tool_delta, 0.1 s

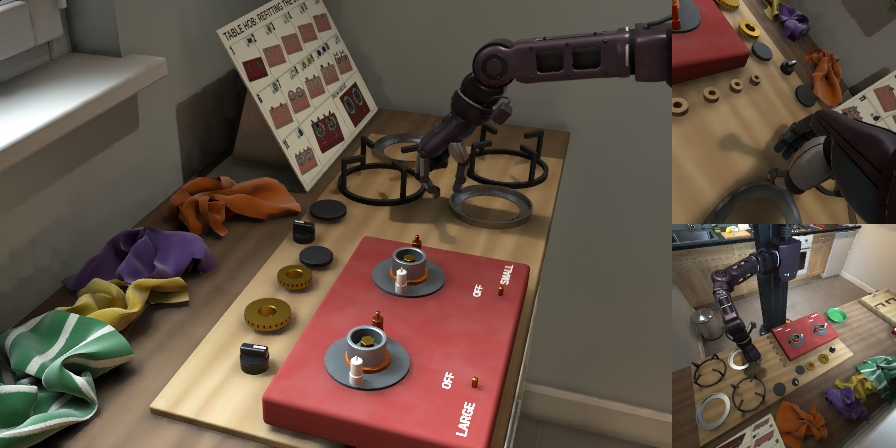R 170 516 1036, 20 98 -2, -98 20 7, 18, tips 13 24 104, 20 55 105, 5 55 105, -8 34 55, -18 33 50. Base. Camera 586, 0 49 87, 100 0 0

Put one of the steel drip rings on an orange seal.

R464493516502499500501t500499500i500500500m500500500r500500500l500500500 B500500500
